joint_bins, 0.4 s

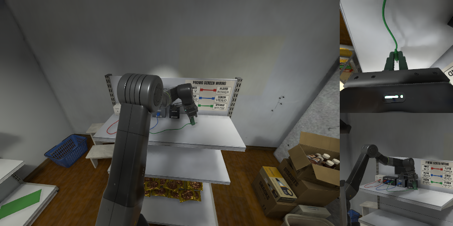R joints 59 43 60 -14 70 66, 282 -600 54, -14 -22 -97, 86 -51 0, 10. Torso joints 480. Base. Camera -103 -63 524, 63 -57 -53, -67 -74 0

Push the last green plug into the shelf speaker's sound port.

121 122 129 136 122 76 0 128 128 128 128
